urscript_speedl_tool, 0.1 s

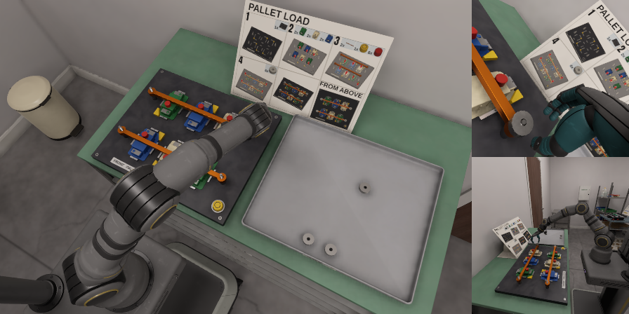R 16 784 489, 0 100 0, 25 0 97, 36, tips 13 15 104, 20 63 105, 6 64 105. Base. Camera 869, -6 90 44, 100 7 0

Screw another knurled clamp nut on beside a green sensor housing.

speedl(in_tool([-0.157, -0.189, -0.020, -0.01, -0.01, 0.53]), a=5)
rq_move(133)
set_thumb([0.001, -0.019, 0.000])
set_index([-0.002, 0.022, 0.001])
set_middle([0.000, 0.019, 0.000])
set_base([0.000, 0.000, 0.00])
